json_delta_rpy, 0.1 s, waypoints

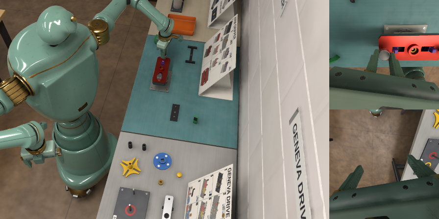R 369 -344 278, 0 0 -100, 65 76 0, 110. L 258 518 136, 0 0 -100, 28 -96 0, 25. Base. Camera 1025 -502 1407, -34 47 -82, 78 63 4

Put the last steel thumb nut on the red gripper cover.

{"right": {"position": {"x": 0.6, "y": 0.1, "z": -0.1}, "rotation": {"roll": 0.0, "pitch": -0.1, "yaw": 0.8}}, "left": {"position": {"x": -0.3, "y": 0.9, "z": -2.3}, "rotation": {"roll": 0.0, "pitch": 0.0, "yaw": 15.0}, "grip": 0.36}, "base": {"forward": 0.0, "left": -0.1, "turn_left": 0.0}}
